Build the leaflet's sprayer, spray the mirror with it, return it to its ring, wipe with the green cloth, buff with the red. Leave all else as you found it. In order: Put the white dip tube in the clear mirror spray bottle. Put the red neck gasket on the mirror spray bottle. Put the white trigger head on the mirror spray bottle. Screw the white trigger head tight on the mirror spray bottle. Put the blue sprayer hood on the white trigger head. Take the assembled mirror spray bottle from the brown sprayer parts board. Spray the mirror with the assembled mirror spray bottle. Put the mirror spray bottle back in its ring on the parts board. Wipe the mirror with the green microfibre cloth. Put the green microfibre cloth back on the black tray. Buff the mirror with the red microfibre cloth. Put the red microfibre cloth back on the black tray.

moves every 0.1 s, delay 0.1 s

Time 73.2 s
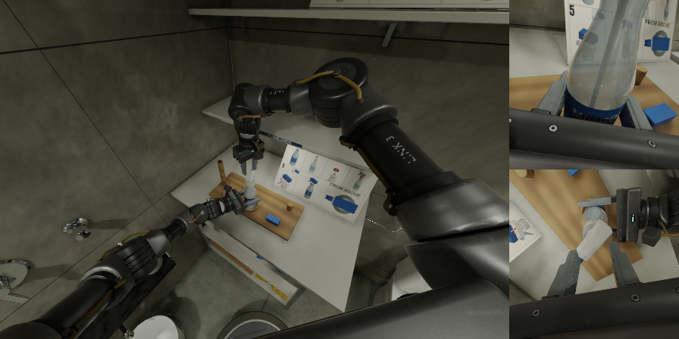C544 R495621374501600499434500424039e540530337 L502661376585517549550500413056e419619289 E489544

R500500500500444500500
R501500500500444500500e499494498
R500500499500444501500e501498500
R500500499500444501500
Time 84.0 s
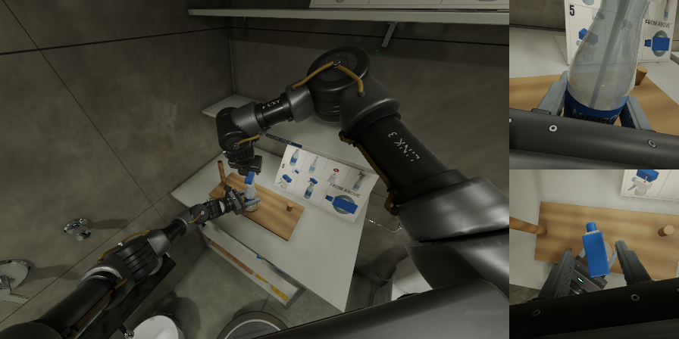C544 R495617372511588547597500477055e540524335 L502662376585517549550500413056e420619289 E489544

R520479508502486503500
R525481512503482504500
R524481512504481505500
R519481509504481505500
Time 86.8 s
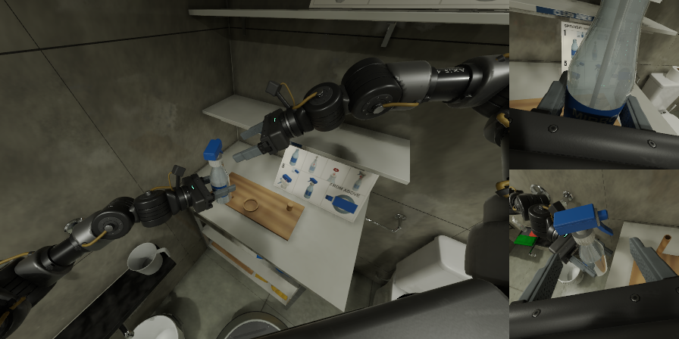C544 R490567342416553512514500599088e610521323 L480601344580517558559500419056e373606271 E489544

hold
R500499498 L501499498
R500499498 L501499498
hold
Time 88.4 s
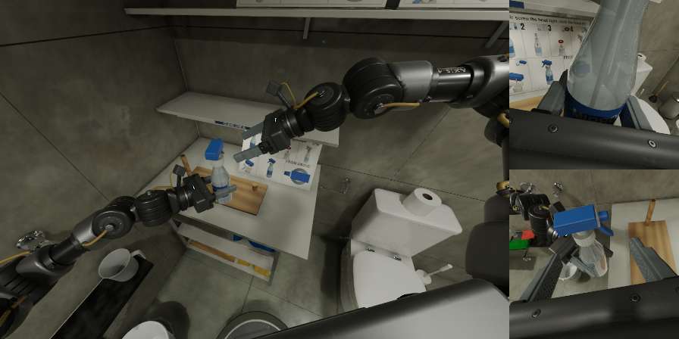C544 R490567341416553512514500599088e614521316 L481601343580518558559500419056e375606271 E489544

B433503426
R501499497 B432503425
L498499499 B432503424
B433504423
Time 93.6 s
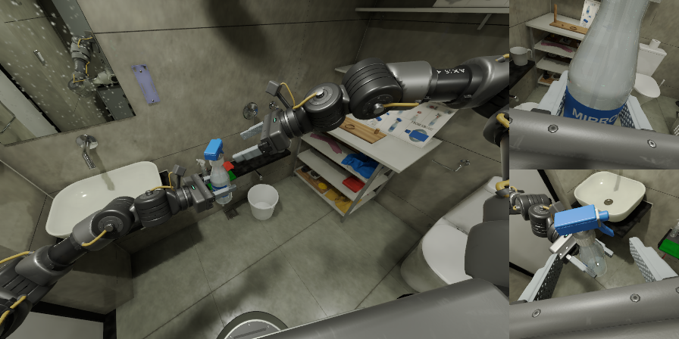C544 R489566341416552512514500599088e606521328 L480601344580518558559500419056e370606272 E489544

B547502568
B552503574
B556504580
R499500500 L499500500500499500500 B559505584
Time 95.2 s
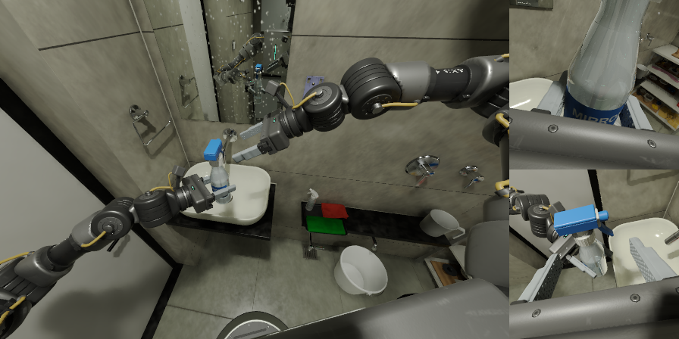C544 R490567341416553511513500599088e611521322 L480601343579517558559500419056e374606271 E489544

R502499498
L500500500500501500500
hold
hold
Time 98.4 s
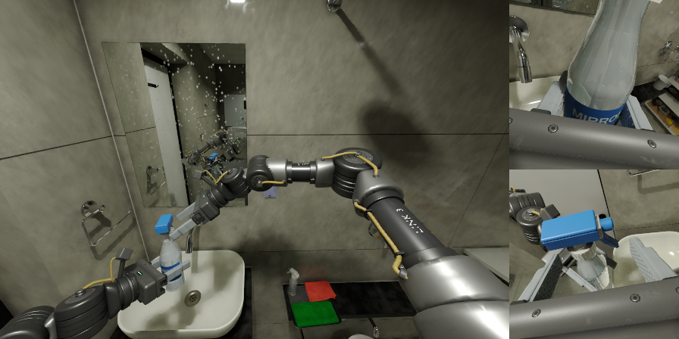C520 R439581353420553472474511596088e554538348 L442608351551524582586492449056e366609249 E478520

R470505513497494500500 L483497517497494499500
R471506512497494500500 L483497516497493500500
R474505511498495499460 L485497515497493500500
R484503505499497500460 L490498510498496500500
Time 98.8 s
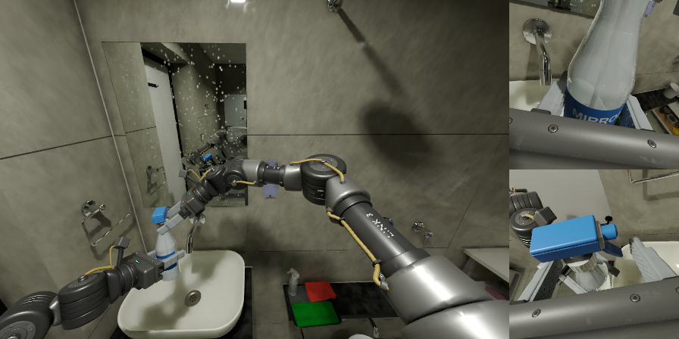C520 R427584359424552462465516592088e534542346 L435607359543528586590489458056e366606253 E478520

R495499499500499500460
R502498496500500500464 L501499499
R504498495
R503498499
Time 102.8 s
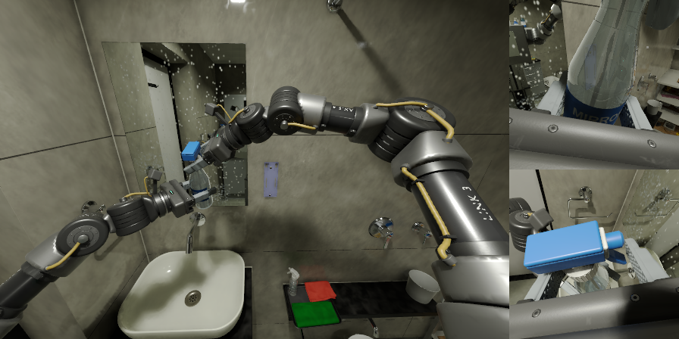C520 R455532368416549522503464593077e572506331 L464552377572491568568526431056e383585282 E478520

R500465502509500500469 L500462509510499499500
R500478499506500500500 L500475506
R500493497 L500491502502500500500
R500501496
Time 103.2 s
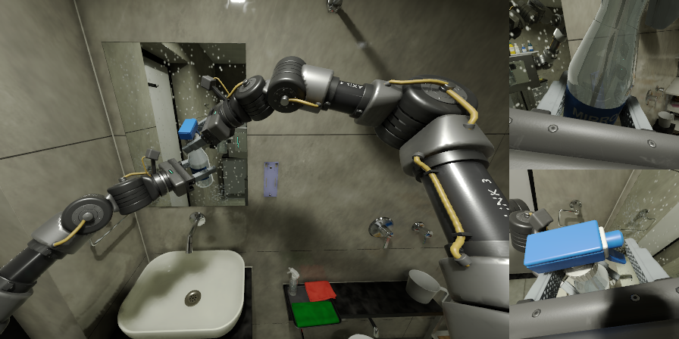C520 R455520368416547527502454589077e571502328 L464539380572483567568533435056e385580285 E478520

R500503496
L500500500
hold
hold
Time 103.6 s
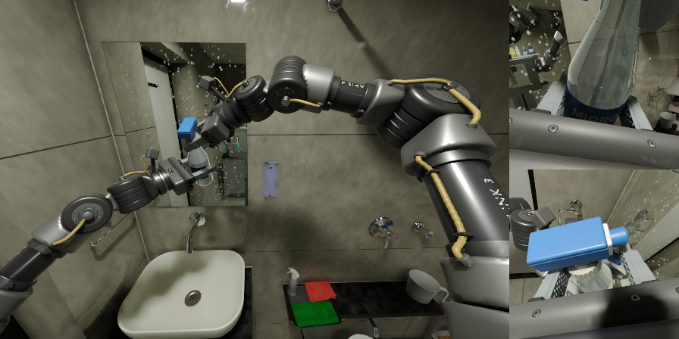C520 R454521367416547527503454589055e572502328 L464539380572483567568533435056e385580285 E478520

hold
hold
R484498500500494500522 L481501500500495500500
R468497500500489500500 L463501501500489500500
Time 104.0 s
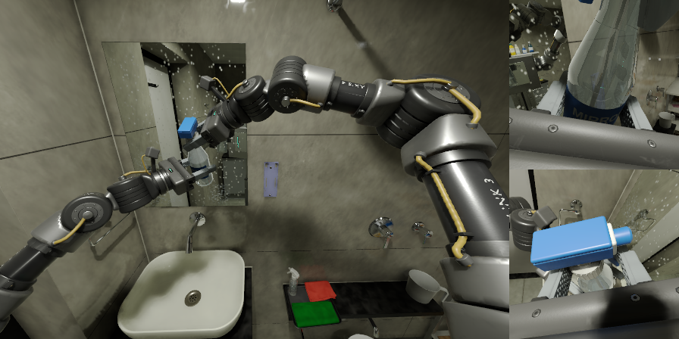C520 R454521367416547526502454589055e569502329 L463539380572484568569533435056e383580284 E478520

R458497501500487500500 L453501501500487500500
R456500499500486499500 L451499500501486499500
R458500498500486500500 L452498499500486500500
R463500497500486501500 L456499499500486500500
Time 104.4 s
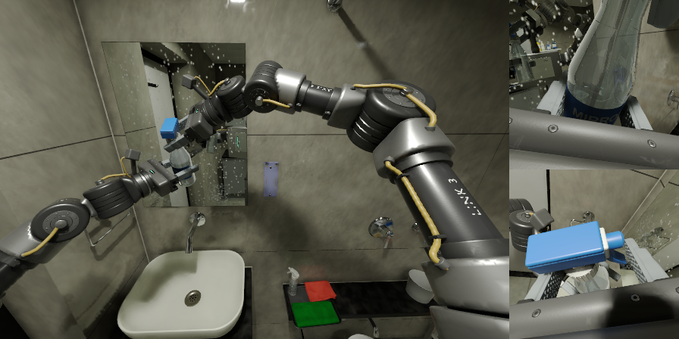C520 R438520368413548509484454587077e552505331 L445540380557483581580533450056e376582276 E478520

R464500497500486501500 L457498499500486500500
R466499497500487500470 L460499499500487500500
R477500496500492500500 L473499499500492500500
R491502495
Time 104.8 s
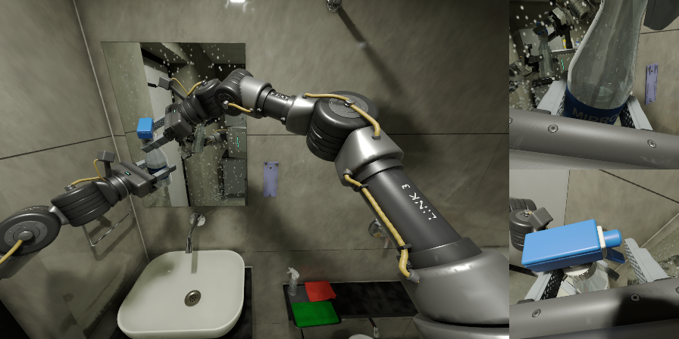C520 R422520366412548492467454583069e533509330 L426540380541484590588533466056e369583270 E478520

R502501497 L502499499
R507500498
R506500498
R501503498499500500523 L502502499
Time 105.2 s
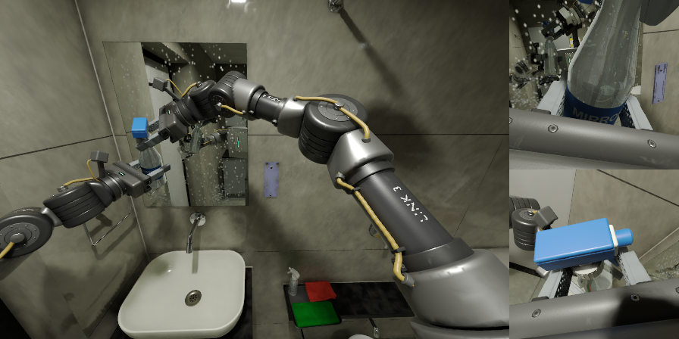C520 R422521365412547491467454582054e535509331 L425540380540484590588532466056e369583270 E478520

R497516499496500498500 L500517496497499499500
R496529500492500497500 L501533492493499497500
R498538500490500496500 L503539491490500496500
R502538501490500496500 L505541491489501496500
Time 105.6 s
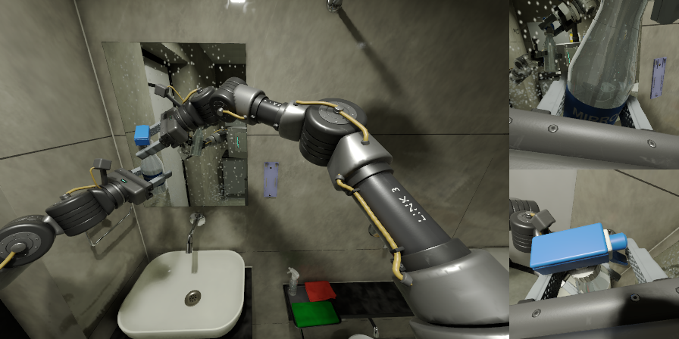C520 R422529365413549488466460585077e536514335 L426549378539488591590528465056e369588267 E478520

R504537500490501496500 L506541490490500497500
R503538498490500496500 L506541489490500497500
R501537496490500496500 L505541489490500496500
R500535496491500496469 L503538489491500496500
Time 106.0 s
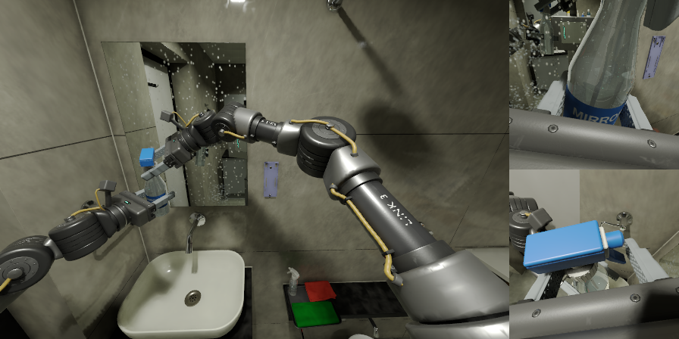C520 R422545365416551481464475590077e535522339 L428566374539500592591518462056e367594262 E478520

R501523496494500497500 L502524493494500498500
R502508495
R503500495
R503499495
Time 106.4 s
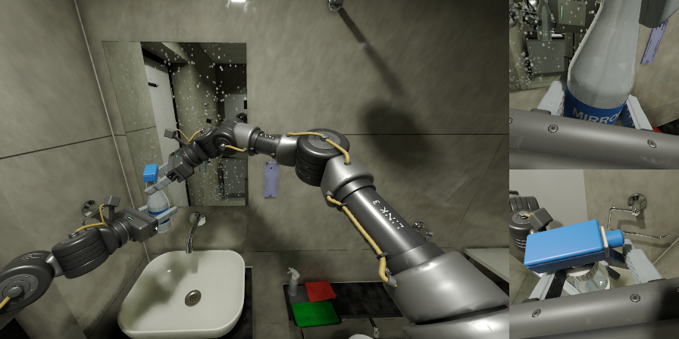C520 R423553362418552477464483592056e537525340 L429575371539506592591512461056e367596261 E478520

R502499497
hold
hold
hold
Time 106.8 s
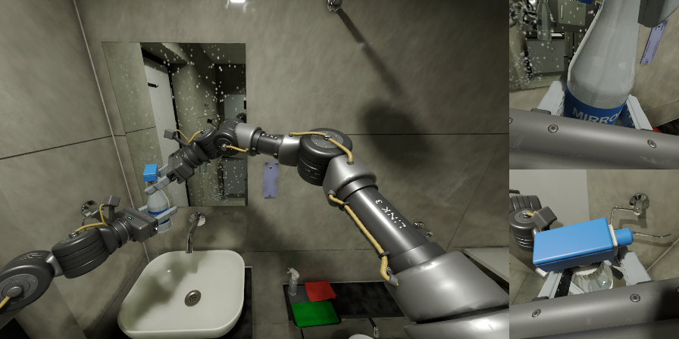C520 R423553362418552478464483592054e537525341 L429575371539505592591512461056e367596261 E478520

hold
L501499500
hold
hold
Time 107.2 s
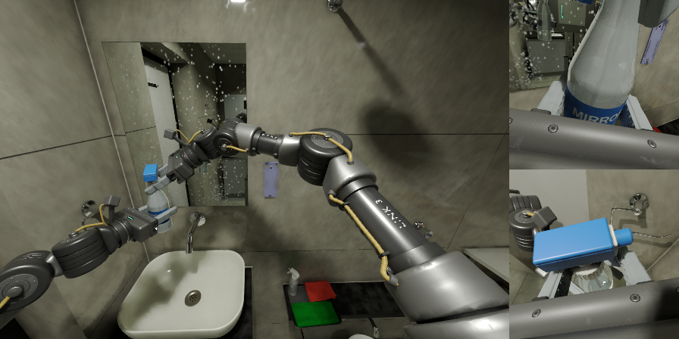C520 R423553362418552478464482592054e537525341 L429575371539505592591512461056e367596261 E478520

L500500501
hold
hold
R500499500500500500523
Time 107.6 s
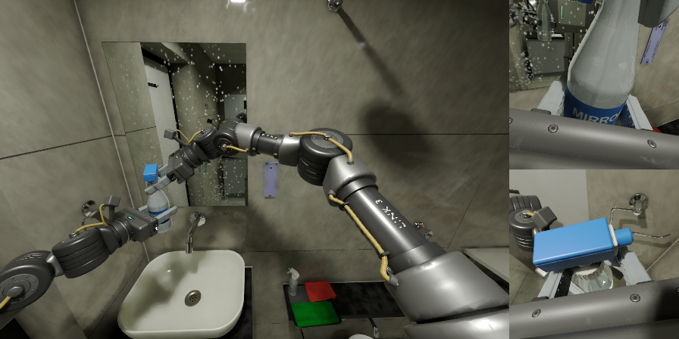C520 R423553362418552478464482592054e537525341 L429575371539505592591512461056e367597261 E478520

R499499502
R498498504
R498499504
hold
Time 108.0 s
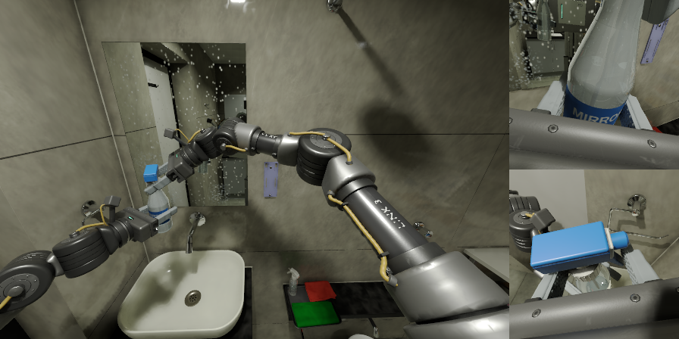C520 R423552363418552478464482592077e535525340 L429575372539505592591512461056e367596261 E478520

hold
hold
hold
hold
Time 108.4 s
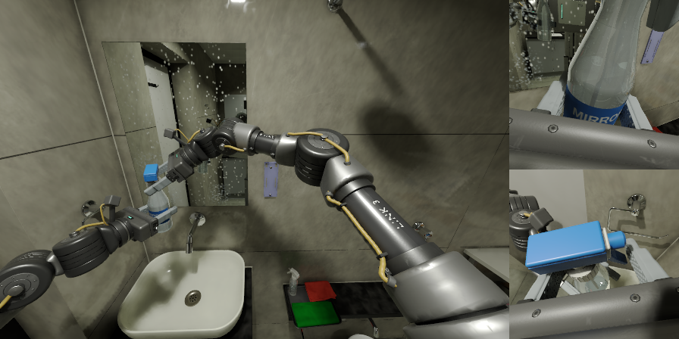C520 R422553364418552478464482592077e535525340 L429575372539506592591512461056e367596261 E478520

hold
hold
hold
R500499500
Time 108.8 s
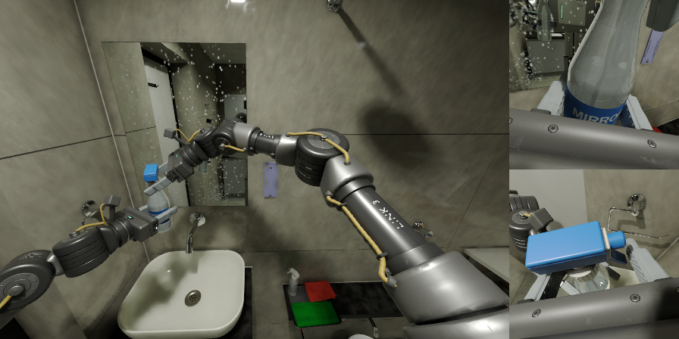C520 R422553364418552478464482592077e535525340 L429575372539506592591512461056e367596261 E478520

L500500499
hold
R500500500
hold
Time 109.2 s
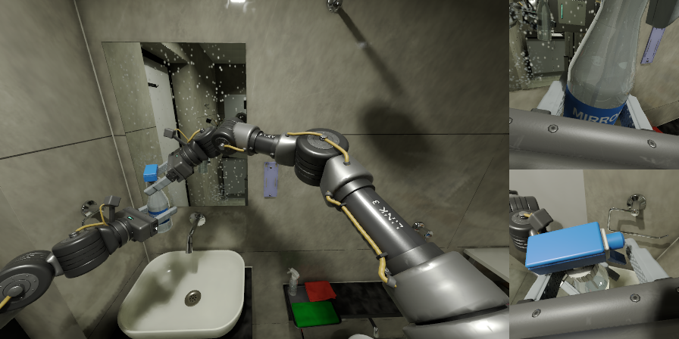C520 R422553364418552478464482592077e535525340 L429575371539506592591512461056e367596261 E478520

R501500500500500500469
R501500498
R502500496
R502500495
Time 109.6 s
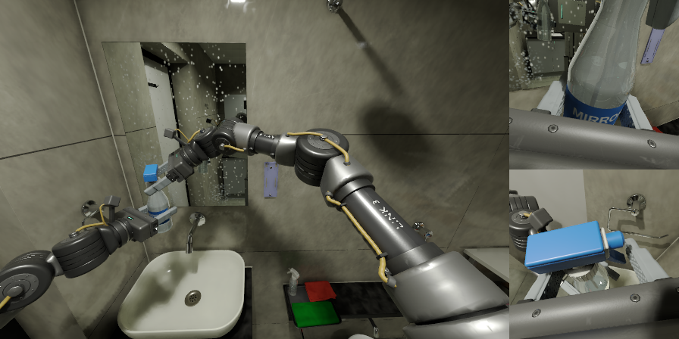C520 R422553364418552478464482592069e536525340 L429575371539505592591513461056e367596261 E478520

R502500496
hold
hold
hold
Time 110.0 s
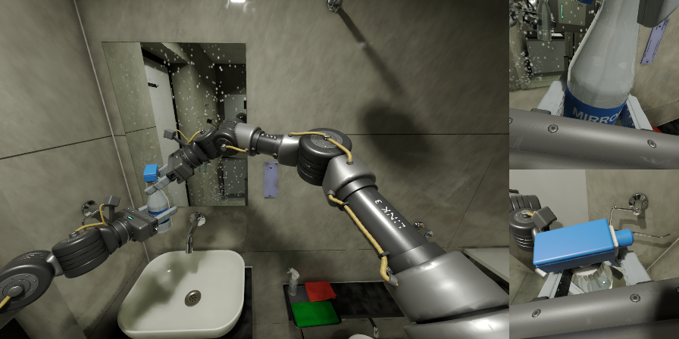C520 R423553362418552478464482592054e537525341 L429575371539505592591512461056e367596261 E478520

R500499501499499500534
R500498503
R503496505500500500500 L501499499501501500500
R507495504
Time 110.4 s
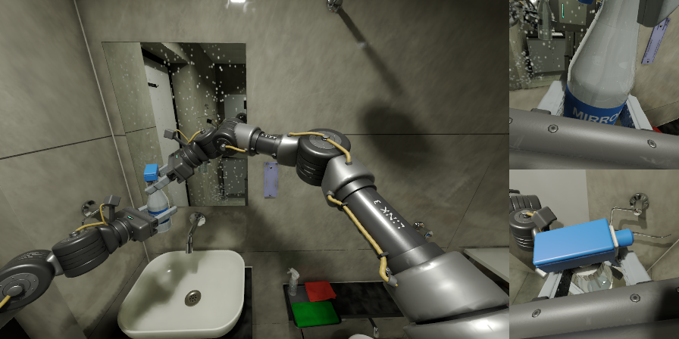C520 R423552363418552477464483592068e536525340 L429575371539506592591512461056e367597261 E478520

R509494503 L499498500
R512491504
R522485507
R533479509 L500502497
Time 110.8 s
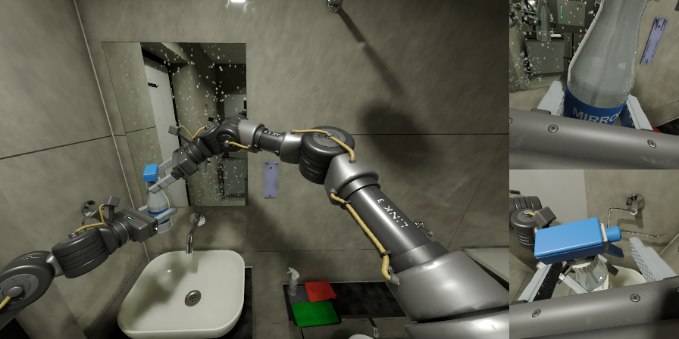C520 R427549365418552477464483592088e541522340 L429575371539505592591512460056e367597261 E478520

R540476510 L501513485499499500500
R540480509500501500480 L502525472498497499500
R534505504499507499500 L501532465498497498500
R527534499497513498500 L500533463498497498500
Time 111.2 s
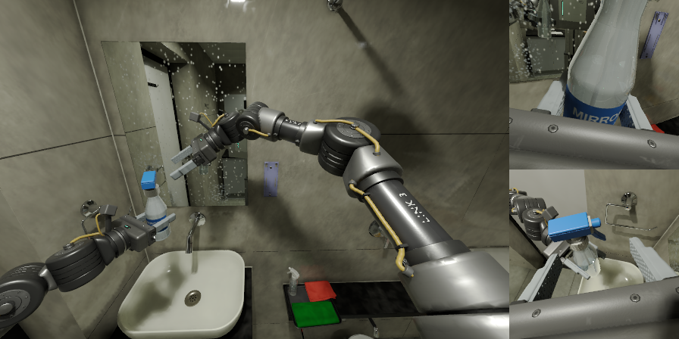C520 R443541369417552479466483592088e555519340 L429582364537506593592511463056e364603252 E478520

R525549498496516498500 L499533465498497499500
R527551499497517498500e542519505 L500534466497497499500
R528551499497517497500 L502535466497497498500
R528549497497517497500 L502534465497497498500
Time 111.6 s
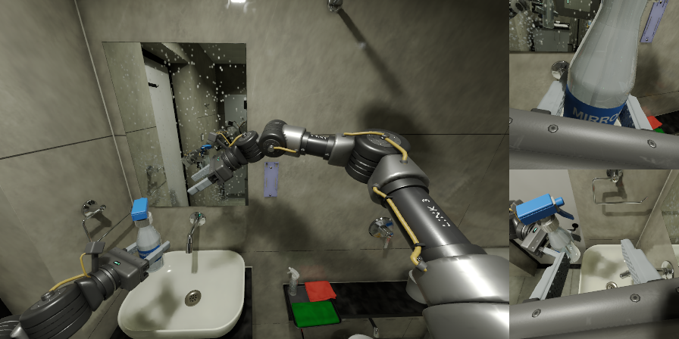C520 R454561369416554497488488599068e573528343 L429596349533509594594507466056e363613237 E478520

R528550496497517498500 L501534464496497498500
R527550497497517498500 L501534464495497498500
R527551498496517497500 L501535465495496498500
R528550498497517497500e517518500 L501533468495496498500
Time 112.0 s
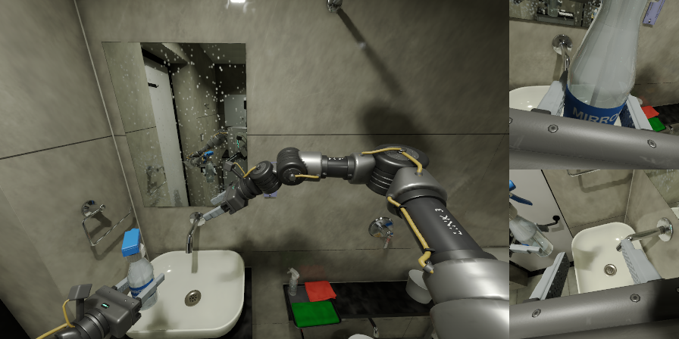C520 R466583368419557515513493599068e584537344 L429611334529514595596502471056e364621222 E478520

R528549498497517498500e515518500 L501520480497497499500
R528550498497517498500
R528551498497517498500
R528551498497517498500
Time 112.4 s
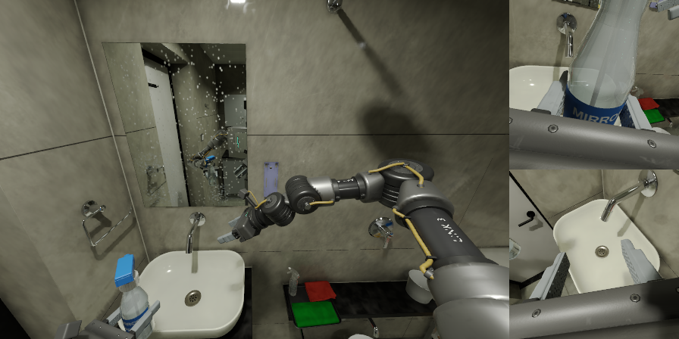C520 R478604367427560532538496593068e590547344 L429619327526517595597500474056e366624216 E478520

R528550498496517497500e503522502
R529550497496518497500e501522502
R529550496497517498500e503526501
R529550496497517498500
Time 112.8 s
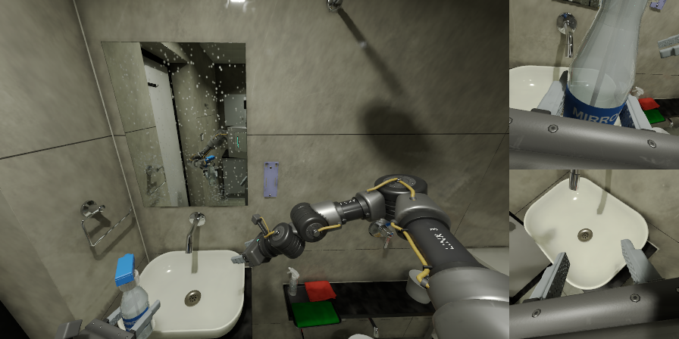C520 R490625366439565546560499580068e592557344 L429618327526517595597500474056e366624216 E478520

R529550496497517497500
R530551496497517497500
R530551496497517498500
R528547496497516498500e498529497
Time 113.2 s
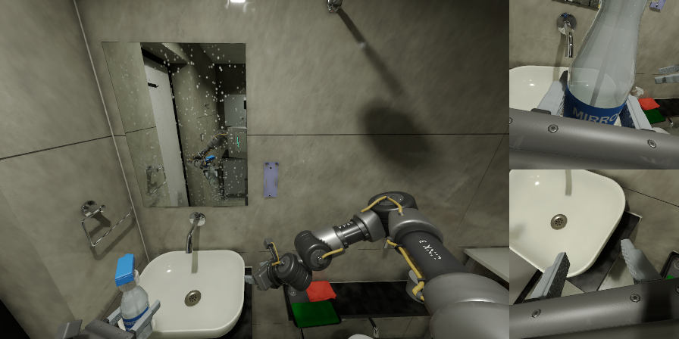C520 R503647364454569556578500563068e592571344 L429619327526517595597500474056e366624216 E478520

R518529497499510498500
R506510499500504499500
hold
hold
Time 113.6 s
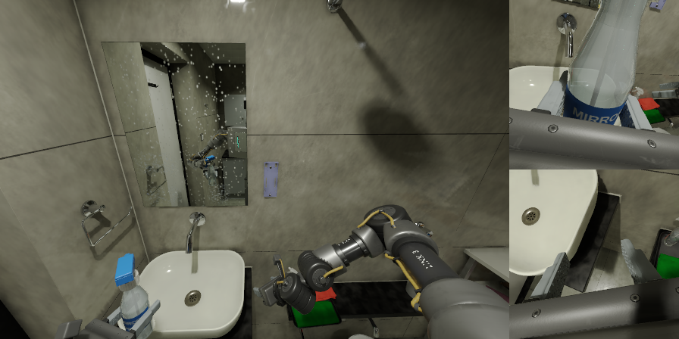C520 R509657363463571560585500553068e591576344 L429618327526517595597500474056e366624216 E478520

B500500499
B496500492
B489500480
R502499498 B482501465
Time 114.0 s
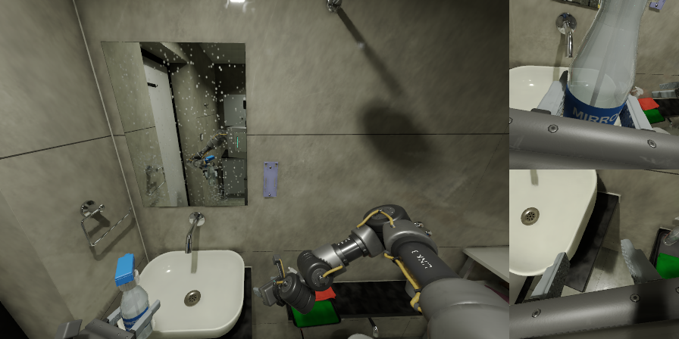C520 R509658363463571560585500553068e594575341 L430619326526517595596500474056e367624216 E478520

B475501452
R504498497 L504498498 B470502442
B466502435
B463502430
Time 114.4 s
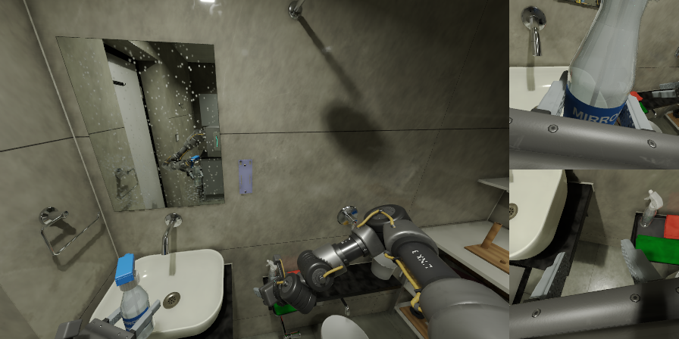C520 R509657363463571560585500553068e596575339 L429618327526517595596500474056e367624218 E478520

B463502430
R499499499 L499499499 B463502429
B465502433
B470502441
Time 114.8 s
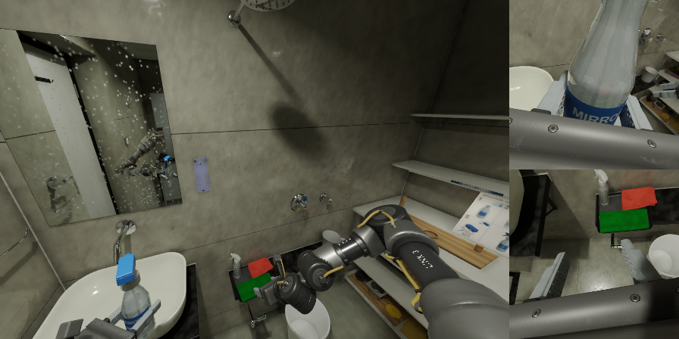C520 R509657363463571560585500553068e596575340 L430618327526517595597500474056e367624218 E478520

B476501452
L497501501 B481501465
B488501479
R497501501 B497500492
